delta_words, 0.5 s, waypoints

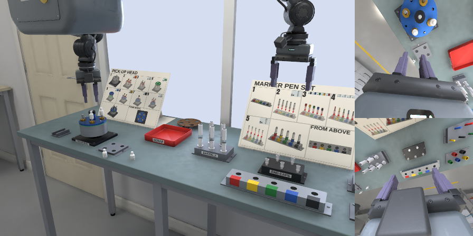R 350 180 842, 0 100 0, 79 0 -62, 94. L -367 283 1110, 0 100 -1, 94 0 34, 32. Base. Camera 496, -1 32 95, 100 2 0

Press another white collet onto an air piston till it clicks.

R right 0 L right 57 down 124 near 104 cw 34 tipright 1 B500500500
